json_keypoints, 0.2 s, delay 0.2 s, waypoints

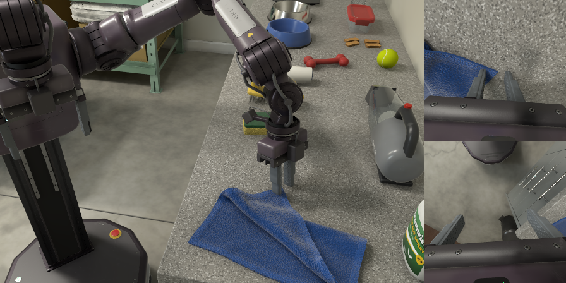R 374 13 1111, 0 0 -100, 0 100 0, 110. L 551 422 925, 22 -4 -97, -14 99 -7, 32. Camera 977 -53 1527, -65 44 -62, 55 83 1
{"right": {"points": [374.4, 12.9, 1231.4, 374.3, -52.3, 1111.5, 374.3, 77.7, 1111.4]}, "left": {"points": [524.2, 426.6, 1042.4, 547.0, 447.2, 923.6, 554.1, 396.3, 927.3]}}

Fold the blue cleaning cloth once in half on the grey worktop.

{"right": {"points": [375.6, 13.4, 1231.0, 375.5, -51.7, 1111.0, 375.5, 78.3, 1110.9]}, "left": {"points": [525.9, 419.8, 1039.2, 550.4, 424.4, 921.4, 553.1, 404.7, 922.9]}}
